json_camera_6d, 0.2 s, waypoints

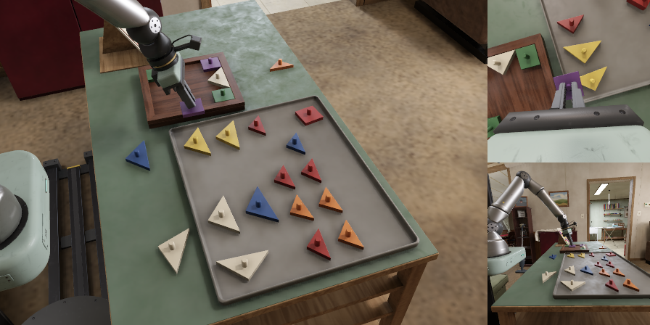R -134 -154 1150, 37 64 68, 8 70 -71, 11. Base. Camera 800, -5 -70 -71
{"arm": {"position": [-0.134, -0.154, 1.150], "rotation": [0.925, -0.318, -0.206, 0.084, 0.703, -0.707], "gripper": 0.011}, "base": [0.000, 0.000, 0.000]}

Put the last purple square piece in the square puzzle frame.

{"arm": {"position": [-0.166, -0.171, 1.169], "rotation": [0.930, -0.288, -0.229, 0.045, 0.707, -0.706], "gripper": 0.000}, "base": [0.000, 0.001, 0.000]}
